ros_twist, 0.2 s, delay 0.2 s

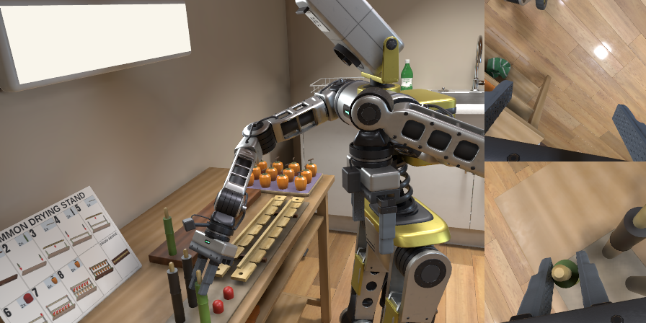R 542 162 905, 45 35 -82, 62 -79 0, 25. L 220 400 1131, 0 0 -100, 0 100 0, 110. Base. Camera 477 1035 1489, -7 -95 -31, -99 10 -9

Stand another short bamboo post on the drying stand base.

right_twist: {linear: {x: -0.019, y: -0.102, z: 0.118}, angular: {x: 0.00, y: -0.01, z: -0.26}}
right_gripper: {position: 0.001}
left_twist: {linear: {x: 0.000, y: 0.000, z: 0.000}, angular: {x: 0.00, y: 0.00, z: 0.00}}
left_gripper: {position: 0.110}
cmd_vel: {linear: {x: 0.000, y: 0.000}, angular: {z: 0.00}}
